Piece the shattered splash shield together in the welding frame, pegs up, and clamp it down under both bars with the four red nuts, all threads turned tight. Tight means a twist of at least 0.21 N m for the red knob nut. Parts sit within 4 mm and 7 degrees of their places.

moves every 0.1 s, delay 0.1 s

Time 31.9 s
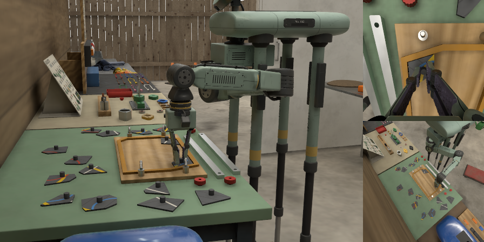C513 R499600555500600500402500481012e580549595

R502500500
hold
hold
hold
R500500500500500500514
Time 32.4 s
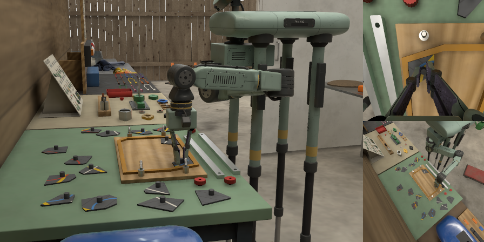C513 R500600555500600500402500481012e580549595

hold
hold
hold
hold
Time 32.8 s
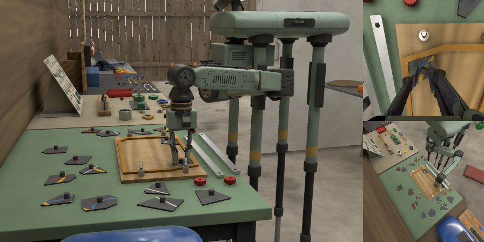C513 R500600555500600500402500481026e580549595

hold
R500495500
R500486500
R500477500e498486502
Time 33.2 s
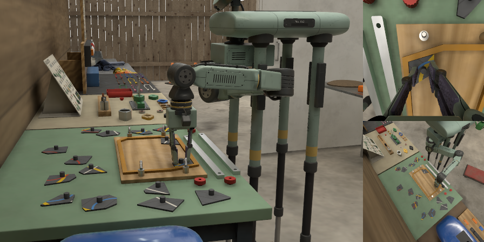C513 R500598555500600500402500481026e580548595

R500470500e497481503
R500473500
R500484500
R500494499
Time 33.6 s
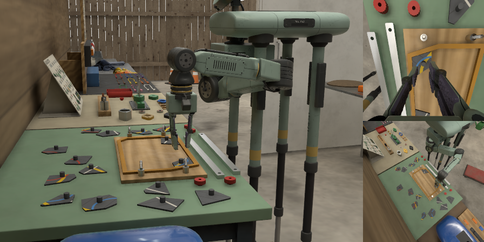C513 R500587555500600500402500481026e579542596

R500498499
hold
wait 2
B500502500
B500507500
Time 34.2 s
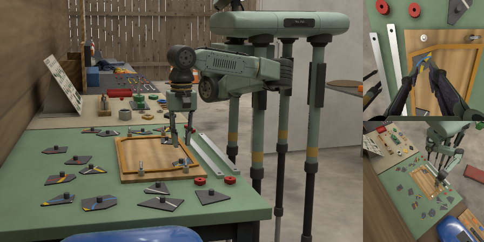C513 R500586555500600500402500481026e579542596

B500513500
B500521500
B500527500
B501532500
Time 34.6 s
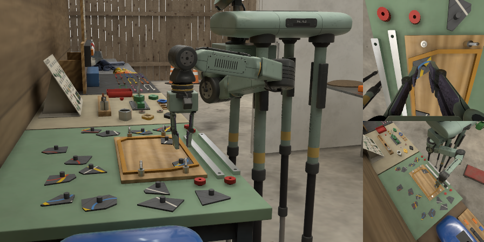C513 R501586550500600500402500481026e580542590

B501536500
B501538500
B500539499
R500500500 B500539499
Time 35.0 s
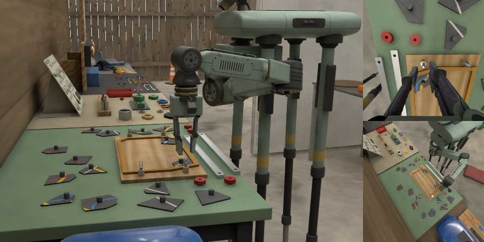C513 R504586535500600500402500481026e583542575

B500537500
B501534500
B501529500
B500524500
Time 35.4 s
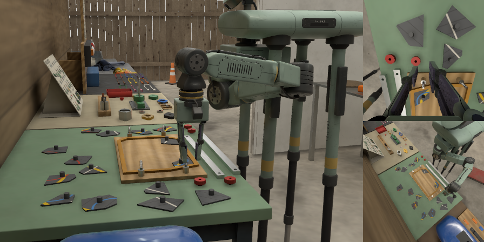C513 R507586519500600500402500481026e585542559

B500517500
B500510500
hold
hold
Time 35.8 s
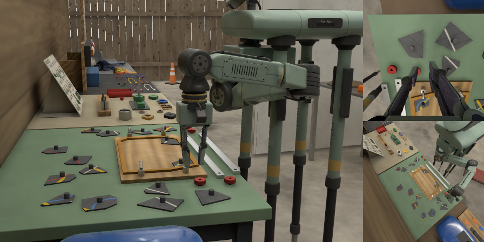C513 R508586511500600501402500481026e587542551

hold
hold
hold
R497500498500498500500
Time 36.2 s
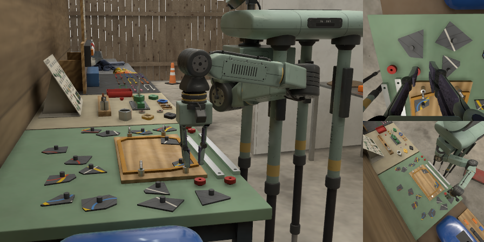C513 R508586511500600500402500481026e587542552

R492500494500495500500
R482500486500488500500
R472500478500480500500
R464500472500475500500e458493484
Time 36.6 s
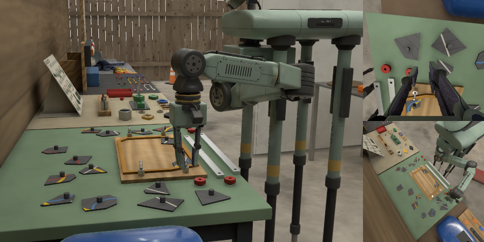C513 R502586507500600501405500468026e582541549

R461501469500473500500e453493485
R467505474499478500500
R477510483499485500500
R489513491499492500500
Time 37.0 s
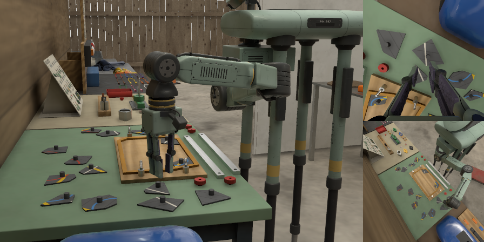C513 R488587495500600501422501438026e564540543

R497513497499497500500
R499509500
hold
R500500500
